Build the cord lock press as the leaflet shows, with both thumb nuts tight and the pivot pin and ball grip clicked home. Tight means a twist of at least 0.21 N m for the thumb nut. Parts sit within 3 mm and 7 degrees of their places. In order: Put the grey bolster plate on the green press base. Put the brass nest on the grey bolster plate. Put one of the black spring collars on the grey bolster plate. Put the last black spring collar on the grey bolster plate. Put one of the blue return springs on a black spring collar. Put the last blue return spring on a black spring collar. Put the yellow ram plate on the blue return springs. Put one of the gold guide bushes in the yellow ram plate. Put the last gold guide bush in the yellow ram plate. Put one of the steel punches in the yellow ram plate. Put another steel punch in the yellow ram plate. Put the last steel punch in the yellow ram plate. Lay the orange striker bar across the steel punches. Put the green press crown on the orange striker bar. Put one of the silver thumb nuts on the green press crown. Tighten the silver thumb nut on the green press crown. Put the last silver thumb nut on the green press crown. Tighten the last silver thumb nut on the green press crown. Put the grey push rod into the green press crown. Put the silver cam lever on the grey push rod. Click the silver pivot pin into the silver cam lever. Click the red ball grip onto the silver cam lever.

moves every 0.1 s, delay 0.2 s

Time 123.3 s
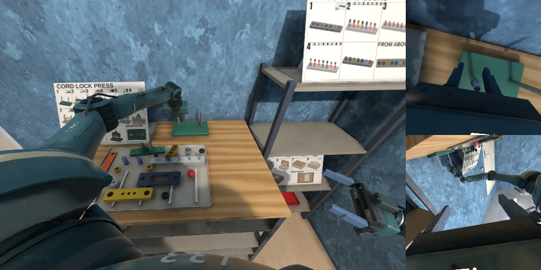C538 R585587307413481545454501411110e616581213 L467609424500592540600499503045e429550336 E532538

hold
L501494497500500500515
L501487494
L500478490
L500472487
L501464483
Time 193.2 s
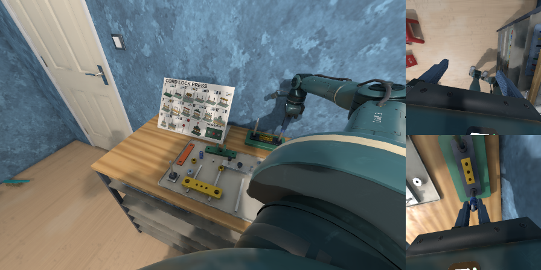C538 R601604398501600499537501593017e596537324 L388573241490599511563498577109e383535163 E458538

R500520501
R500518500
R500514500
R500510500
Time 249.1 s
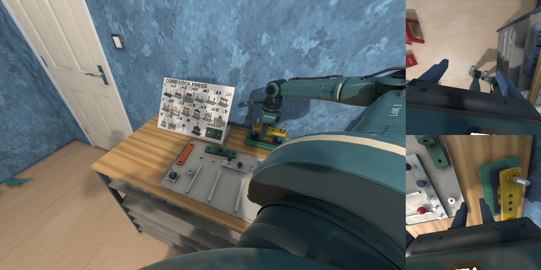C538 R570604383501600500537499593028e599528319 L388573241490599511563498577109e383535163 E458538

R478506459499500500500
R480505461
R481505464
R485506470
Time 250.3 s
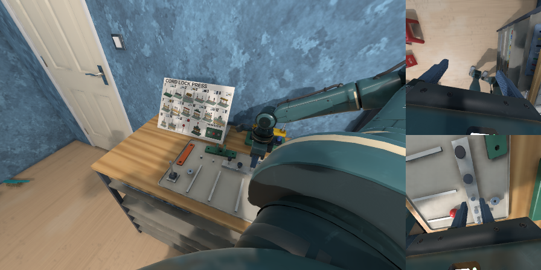C538 R555617352501600499537500593028e600519314 L388573241490599511563498577109e383535163 E458538

R500512500
R500510500
R500508500
R500504500
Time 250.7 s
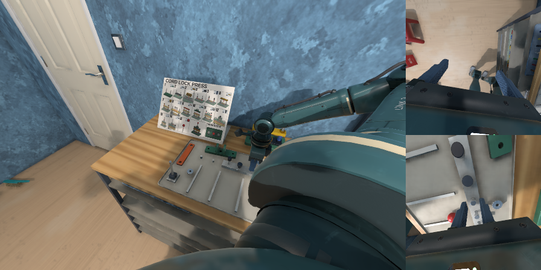C538 R555622352501600499537500593028e599522316 L388573241490599511563498577109e383535163 E458538

hold
hold
R500500500500500500472
hold
hold
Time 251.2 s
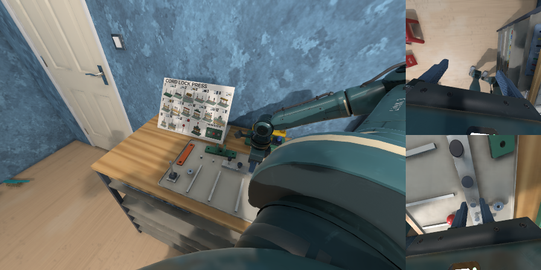C538 R555623352501600499537500593028e599523317 L388573241490599511563498577109e383535163 E458538

hold
hold
hold
hold
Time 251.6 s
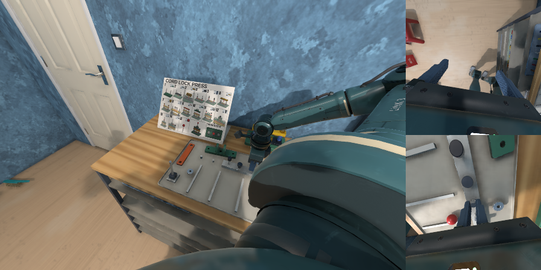C538 R555623352501600499537500593011e599523316 L388573241490599511563498577109e383535163 E458538

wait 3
R500495500
R500490500
R500484501
R500480501e504493491
R502475503
R504474507
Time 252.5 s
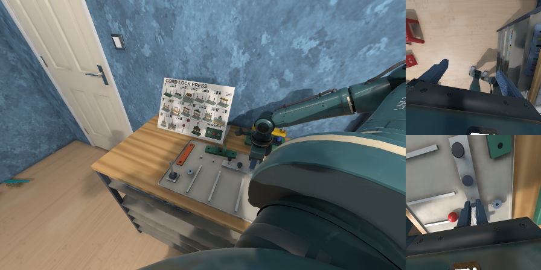C538 R555618352501600499537500593011e600520314 L388573241490599511563498577109e383535163 E458538

R511477519
R517482531
R521485537
R522486538
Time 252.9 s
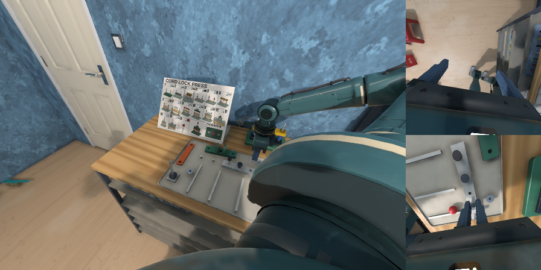C538 R557608356501600499537500593011e601517311 L388572241490599511563498577109e383535163 E458538

R522486538
R522486537
R521486537
R521485538
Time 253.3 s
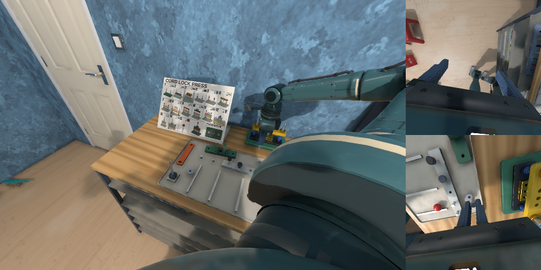C538 R567601374501600499537501593011e601521314 L388572241490599511563498577109e383535163 E458538

R520486539
R520487539
R517492535
R514497530
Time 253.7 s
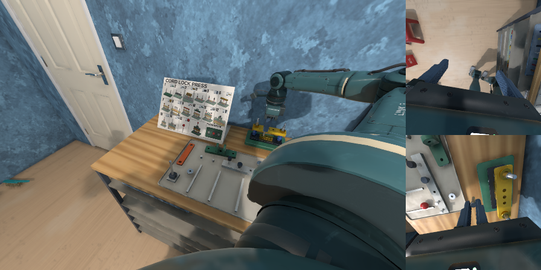C538 R575596388501600499537501593011e599528319 L388572241490599511563498577109e383535163 E458538

R511501525
R508502521
R505503514
R503504509
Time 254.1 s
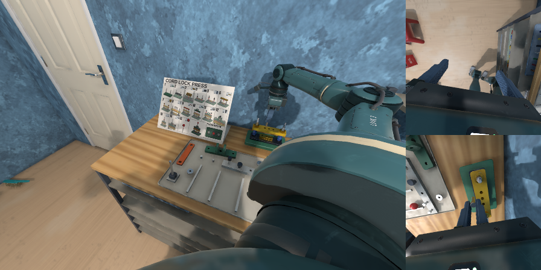C538 R581594402500600499537501593011e590544329 L388572241490599511563498577109e383535163 E458538

R502506504
R501508502
R501509501
R500507500
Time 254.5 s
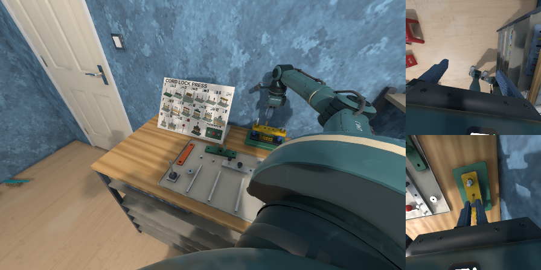C538 R583596405501600499537501593011e588546330 L388572241490599511563498577109e383535163 E458538

R500504500
hold
hold
hold
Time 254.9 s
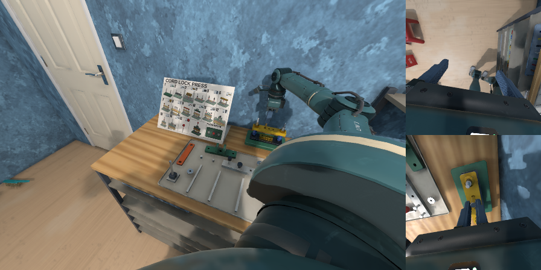C538 R583599405501600499537500593011e588547330 L388572241490599511563498577109e383535163 E458538

hold
R499502500
R499503500
R499504500
R499504500
R500504500
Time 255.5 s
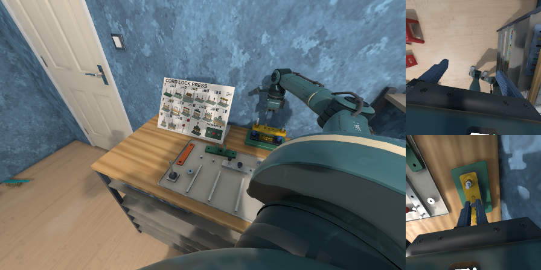C538 R583599405501600499537500593011e588547331 L388572241490599511563498577109e383535163 E458538

R500503500
R500502500
hold
hold
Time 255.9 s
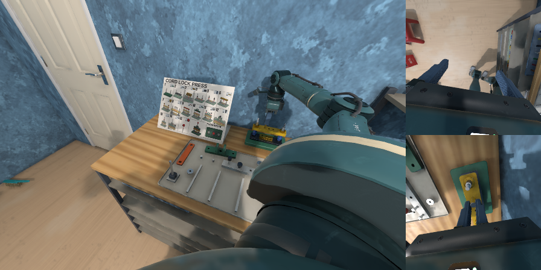C538 R582601405501600499537500593011e588547331 L388572241490599511563498577109e383535163 E458538

hold
R500502500
R500505500
R500508500
R500509500
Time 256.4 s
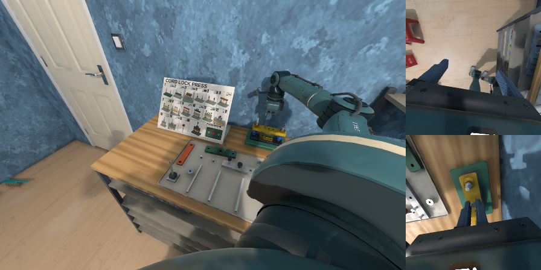C538 R582602405501600499537500593011e588547331 L388572241490599511563498577109e383535163 E458538

R500509500
R500509500
R500507500
R500505500
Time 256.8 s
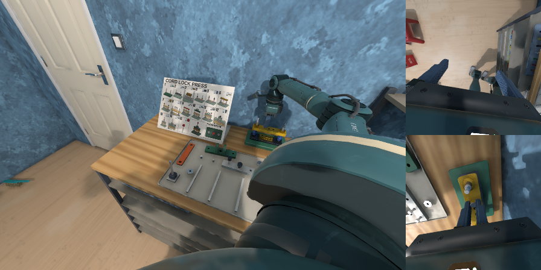C538 R582605405501600499537500593011e588548331 L388572241490599511563498577109e383535163 E458538

hold
hold
hold
R500500500500500500516
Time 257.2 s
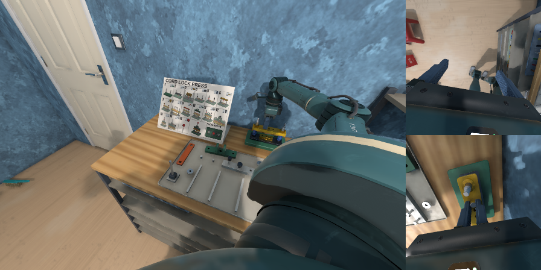C538 R582607405501600499537500593011e588549331 L388572241490599511563498577109e383535163 E458538

hold
hold
hold
hold
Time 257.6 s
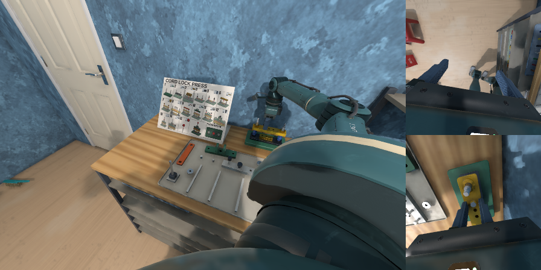C538 R582607405501600499537500593027e588549331 L388572241490599511563498577109e383535163 E458538

hold
R500494500
R500489500
R500483499
R500482497
R497485488
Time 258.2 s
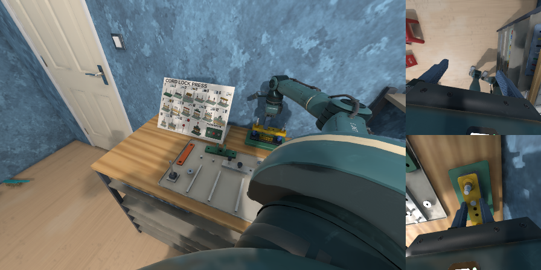C538 R582604405501600499537500593027e588548330 L388572241490599511563498577109e383535163 E458538

R494492478
R491498467500500500500
R489501460e519449475
R488504455
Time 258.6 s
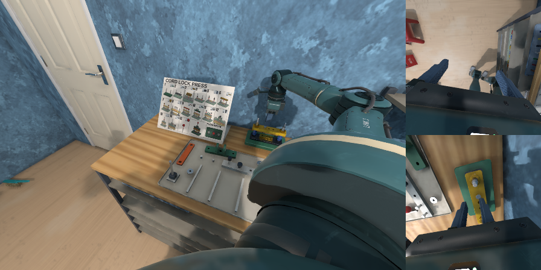C538 R581599399501600500537500593027e595535324 L388572241490599511563498577109e383535163 E458538

R488507454
R487510454
R486510456
R485509456
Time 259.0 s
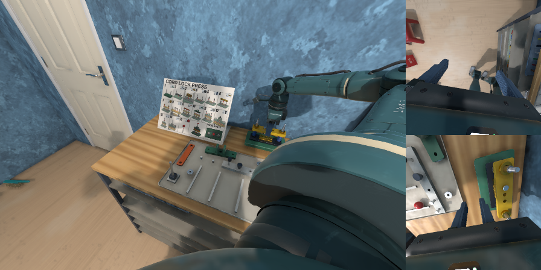C538 R576602381502600500537499593027e600519314 L388574241490599511563498577109e383536163 E458538

R485508457
R484508458
R485508461
R488509467
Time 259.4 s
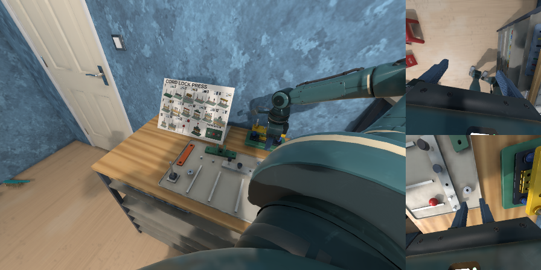C538 R569606362501600500537500593027e601511308 L388573241490599511563498577109e383536163 E458538

R492510475
R495513485
R498517493
R498518498
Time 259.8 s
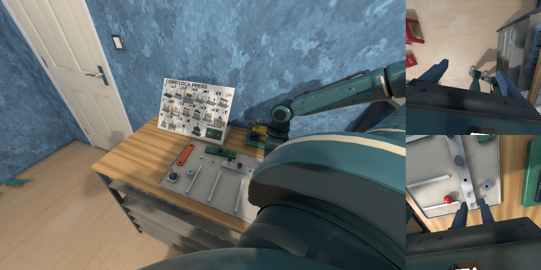C538 R565610350501600500537500593027e601508306 L388573241490599511563498577109e383536163 E458538

R499516500
R499514499
R499513499
R500512499
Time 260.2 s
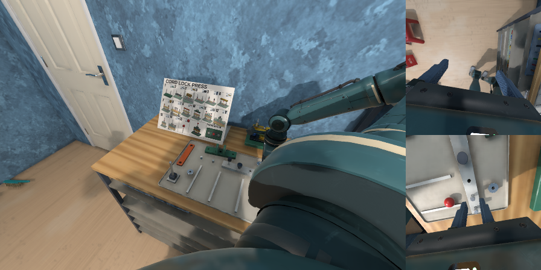C538 R564617349501600499537500593027e600512310 L388573241490599511563498577109e383536163 E458538

R501512499
R500511499
R500509499
hold
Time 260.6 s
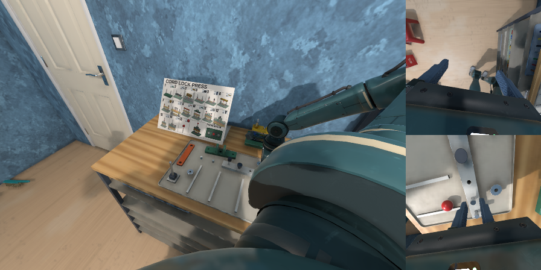C538 R564622348501600499537500593027e600515312 L388573241490599511563498577109e383536163 E458538

R500501500
hold
hold
R500500500500500500472
hold
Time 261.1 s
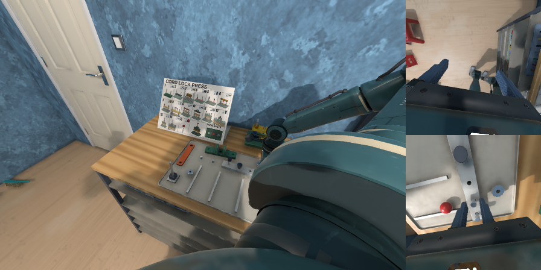C538 R564624348501600499537500593027e600515313 L388573241490599511563498577109e383536163 E458538

hold
hold
hold
hold
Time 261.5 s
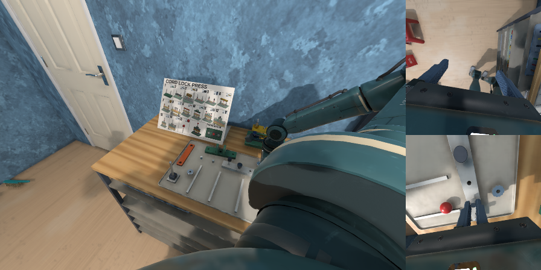C538 R564624348501600499537500593011e600515313 L388573241490599511563498577109e383536163 E458538

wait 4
R499496501
R499490501
R500484500
R500480500
R501476503
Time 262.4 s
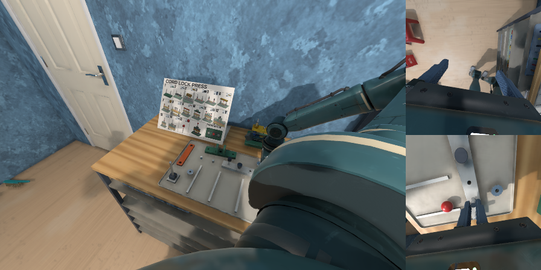C538 R564620348501600499537500593011e600513311 L388573241490599511563498577109e383536163 E458538

R504475508
R509479520
R513483532
R515485539
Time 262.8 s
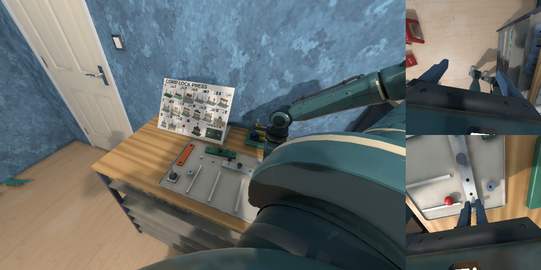C538 R566610352501600500537500593011e601509307 L388573241490599511563498577109e383536163 E458538

R516485541
R517485540
R517486540
R517486540
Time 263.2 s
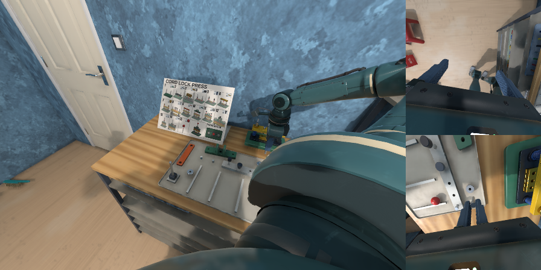C538 R573604368501600499537501593011e601514310 L388573241490599511563498577109e383536163 E458538

R516486540
R516486540
R516488538
R515492535
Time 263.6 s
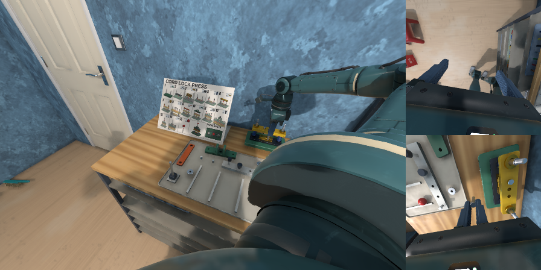C538 R579599383501600499537501593011e600520315 L388573241490599511563498577109e383536163 E458538

R514497531
R511500526
R509502521
R506503515
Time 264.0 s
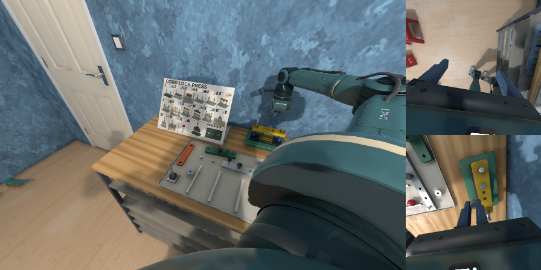C538 R585596398500600499537501593011e595536325 L388573241490599511563498577109e383536163 E458538

R504505509
R502506505
R501508502
R501508501
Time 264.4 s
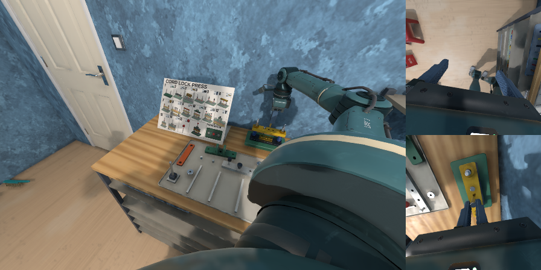C538 R587598403501600499537500593011e591543328 L388573241490599511563498577109e383536163 E458538

R501507500
hold
hold
hold
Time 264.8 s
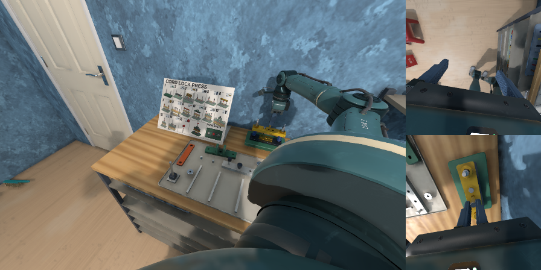C538 R588600403501600499537500593011e591544328 L388573241490599511563498577109e383536163 E458538

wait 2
R499502500
R499503500
R499504500
R499504500
R500503500
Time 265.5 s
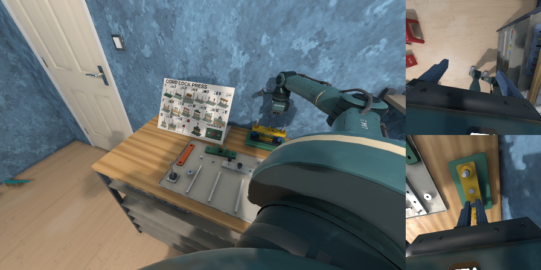C538 R587601403501600500537500593011e591544328 L388573241490599511563498577109e383536163 E458538

R500502500
hold
hold
hold
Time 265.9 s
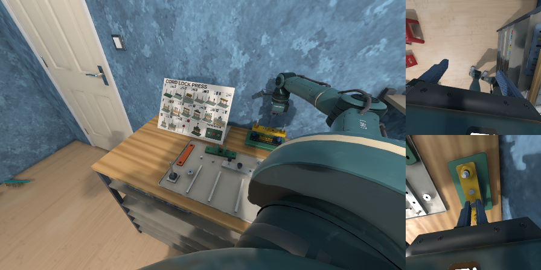C538 R587602403501600499537500593011e591544328 L388573241490599511563498577109e383536163 E458538

R500503499
R500506499
R500508500
R500509500
R500510500
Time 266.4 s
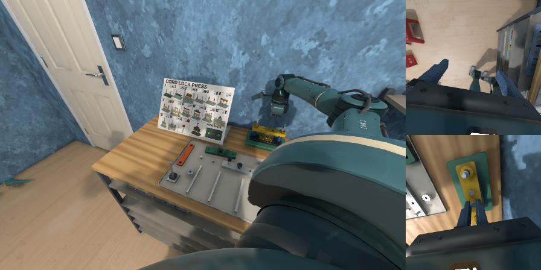C538 R587604403501600500537500593011e591545328 L388573241490599511563498577109e383536163 E458538

R500509500
R500507500
R500505500
hold
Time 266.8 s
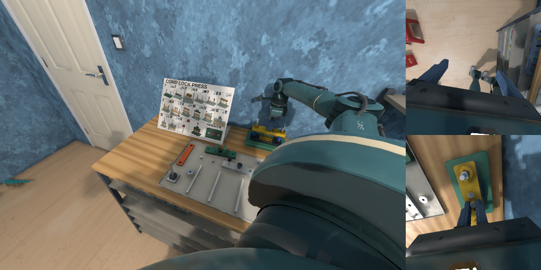C538 R587608403501600500537500593011e591546328 L388573241490599511563498577109e383536163 E458538

hold
hold
R500500500500500500516
hold
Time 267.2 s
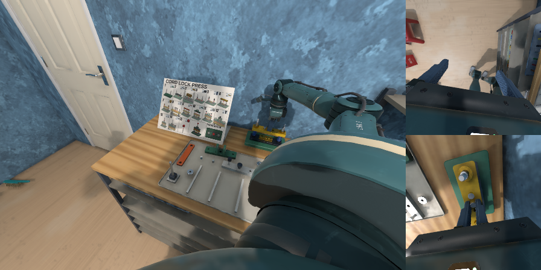C538 R587609403501600499537500593011e591546328 L388573241490599511563498577109e383536163 E458538

hold
hold
hold
hold
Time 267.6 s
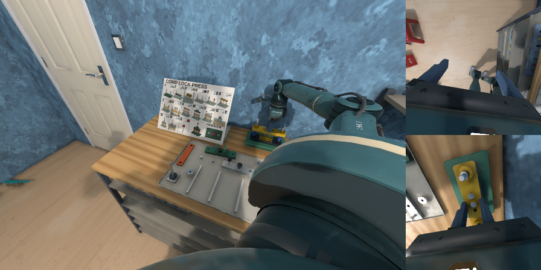C538 R587609403501600499537500593027e591546328 L388573241490599511563498577109e383536163 E458538

R500495500
R500489500
R500483500
R500481497
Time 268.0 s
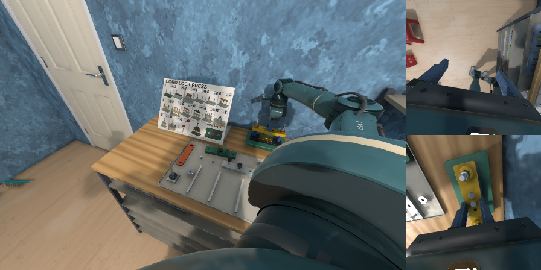C538 R587607403501600499537500593027e591545328 L388573241490599511563498577109e383536163 E458538

R497484488
R494490477
R491497466
R490501458
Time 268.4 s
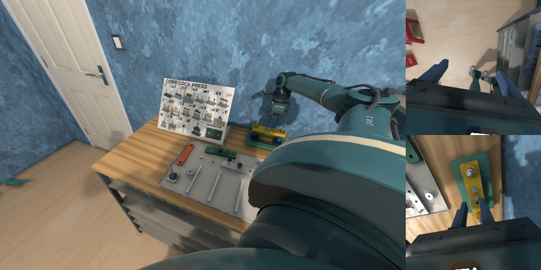C538 R586600398502600500537500593027e595535324 L388573241490599511563498577109e383536163 E458538

R491504454
R491505453
R490507453
R490508455
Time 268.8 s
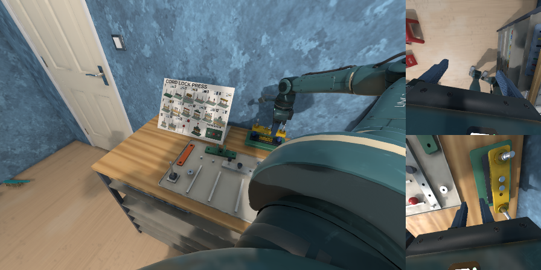C538 R583601383502600500537499593027e598520317 L388573241490599511563498577109e383536163 E458538

R489509455
R488509455
R489509456
R492508460
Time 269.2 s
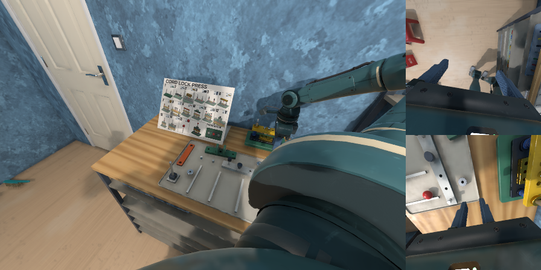C538 R578605363501600500537500593027e599508308 L388573241490599511563498577109e383536163 E458538

R494508467
R495510475
R496514484
R497517492
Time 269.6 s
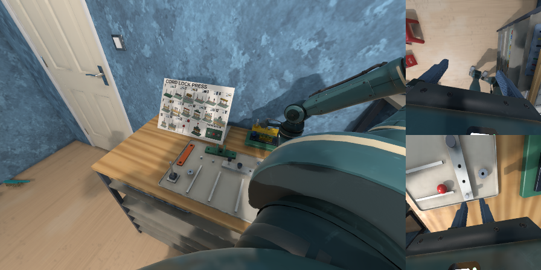C538 R575608348501600500537500593027e599501302 L388573241490599511563498577109e383536163 E458538

R499518497
R500517499
R501515500
R500514500
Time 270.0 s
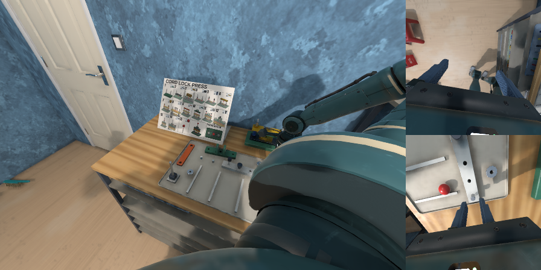C538 R574616344501600499537500593027e598503305 L388573241490599511563498577109e383536163 E458538

R499512501
R499511501
R500510500
R500508500
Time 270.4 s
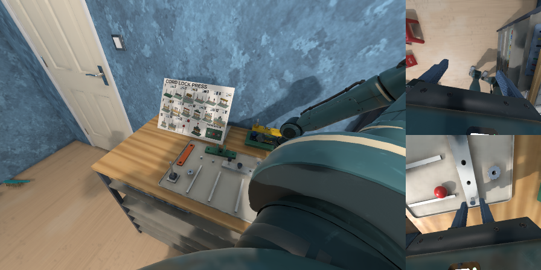C538 R574621345501600499537500593027e598507309 L388573241490599511563498577109e383536163 E458538

hold
R500501500
hold
hold
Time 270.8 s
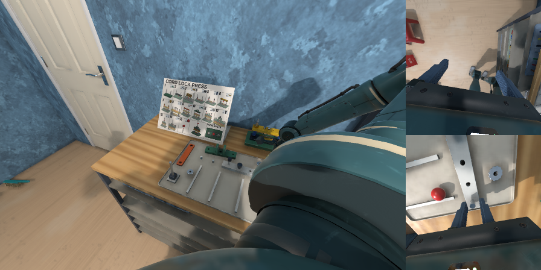C538 R574624345501600499537500593027e598508310 L388573241490599511563498577109e383536163 E458538

R500500500500500500472
hold
hold
hold
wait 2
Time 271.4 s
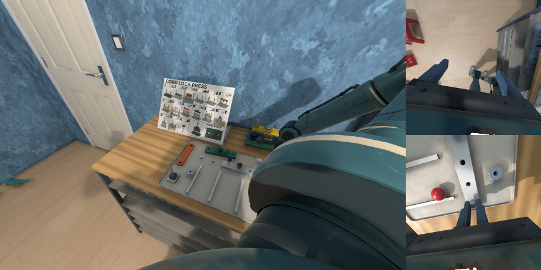C538 R574624345501600499537500593012e598508310 L388573241490599511563498577109e383536163 E458538

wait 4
R500495500
R500490500
R500484500
R501480500
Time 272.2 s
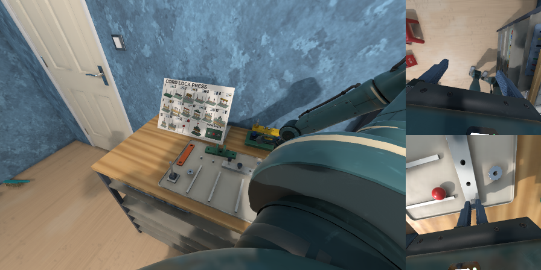C538 R574622345501600499537500593011e598507309 L388573241490599511563498577109e383536163 E458538

R501475503
R502473509
R506478521
R510484533
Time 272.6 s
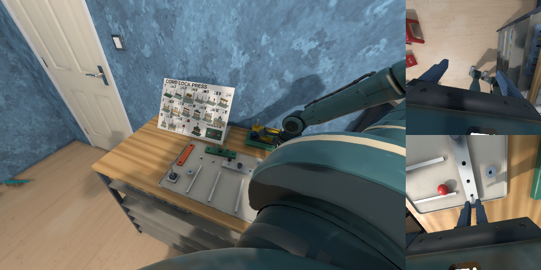C538 R574613346501600500537500593011e598503305 L388573241490599511563498577109e383536163 E458538

R511486540
R511485542
R512485542
R512486543
